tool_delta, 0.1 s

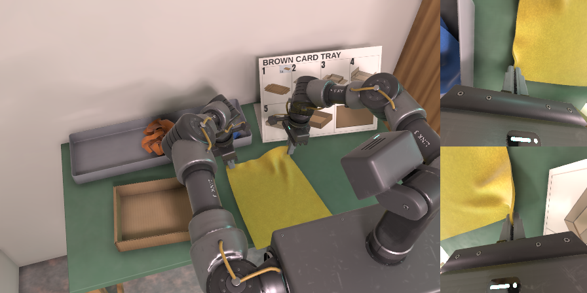R 215 1173 884, -11 99 -13, -27 10 96, 3. L 13 1175 828, 19 98 -5, 25 -10 -96, 2. Base. Camera 1203, -2 79 61, 100 2 0

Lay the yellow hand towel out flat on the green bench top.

R501515499498500500498 L500486500502500499499 B500500500
